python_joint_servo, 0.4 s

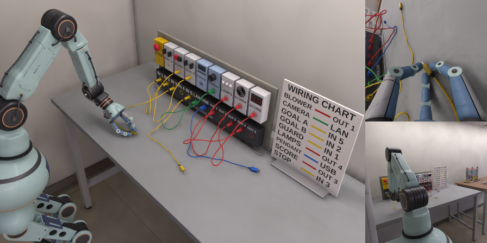R joints -13 33 127 86 -52 166, 424 -90 18, 34 -71 -62, -27 56 -78, 17, tips 0 -17 147, 14 7 147, -14 7 147. Torso joints 230. Base. Camera -138 -1333 1044, 45 67 -59, 83 -56 -1
arm.servo_j([-0.225, 0.569, 2.214, 1.494, -0.909, 2.891])
arm.gripper.move(0.017)
arm.move_thumb(0.000, -0.017, 0.147)
arm.move_index(0.014, 0.007, 0.147)
arm.move_middle(-0.014, 0.007, 0.147)
torso.move(0.230)
base.move(0.000, 0.000, 0.000)

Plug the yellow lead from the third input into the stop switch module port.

arm.servo_j([-0.222, 0.594, 2.206, 1.476, -0.909, 2.913])
arm.gripper.move(0.018)
arm.move_index(0.014, 0.009, 0.147)
arm.move_middle(-0.014, 0.008, 0.147)
